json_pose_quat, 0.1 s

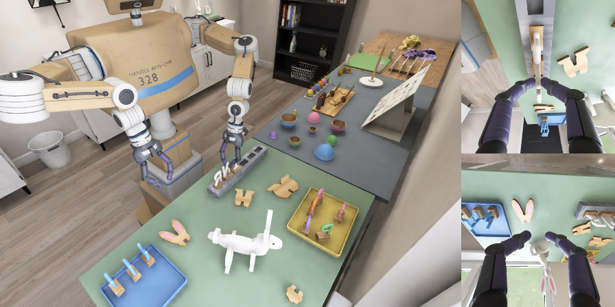R 370 -261 960, 34 2 -94, 0 100 2, 23, tips 0 -20 146, 0 19 147. L 424 2 868, 1 -31 -95, 100 0 1, 5, tips 0 11 146, 0 -11 147. Base. Camera 894 -522 1547, -49 57 -66, 77 64 -2
{"right": {"position": [0.370, -0.261, 0.960], "rotation": [0.171, 0.001, 0.985, 0.011], "gripper": 0.023, "thumb": [0.000, -0.020, 0.146], "index": [0.000, 0.019, 0.147]}, "left": {"position": [0.424, 0.002, 0.868], "rotation": [0.112, 0.700, 0.697, -0.108], "gripper": 0.005, "thumb": [0.000, 0.011, 0.146], "index": [0.000, -0.011, 0.147]}, "base": [0.000, 0.000, 0.000]}

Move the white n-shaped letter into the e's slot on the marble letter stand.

{"right": {"gripper": 0.024, "thumb": [0.000, -0.021, 0.146], "index": [0.000, 0.020, 0.147]}, "left": {"position": [0.423, 0.007, 0.865], "rotation": [0.135, 0.695, 0.693, -0.132], "gripper": 0.000, "thumb": [0.000, 0.007, 0.144], "index": [0.000, -0.002, 0.143]}}
